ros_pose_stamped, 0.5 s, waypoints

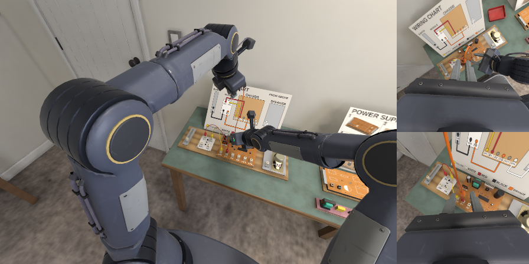R 576 50 184, 56 43 -71, 57 -82 -5, 34. L 557 98 417, 49 -15 -86, -59 -78 -20, 11. Base. Camera 48 29 735, 65 25 -72, 36 -93 0
right_pose: {position: {x: 0.5762, y: 0.0503, z: 0.1844}, orientation: {x: -0.884, y: -0.268, z: -0.357, w: 0.136}}
right_gripper: {position: 0.0340}
left_pose: {position: {x: 0.5573, y: 0.0980, z: 0.4172}, orientation: {x: -0.907, y: 0.328, z: -0.264, w: 0.013}}
left_gripper: {position: 0.0109}
base: {forward: 0.0000, left: 0.0000, turn_left: 0.000}

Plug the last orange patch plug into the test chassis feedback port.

right_pose: {position: {x: 0.5841, y: 0.0576, z: 0.1740}, orientation: {x: -0.885, y: -0.267, z: -0.357, w: 0.137}}
right_gripper: {position: 0.0000}
left_pose: {position: {x: 0.5570, y: 0.0981, z: 0.4173}, orientation: {x: -0.907, y: 0.328, z: -0.264, w: 0.013}}
left_gripper: {position: 0.0000}
base: {forward: 0.0000, left: 0.0002, turn_left: 0.000}
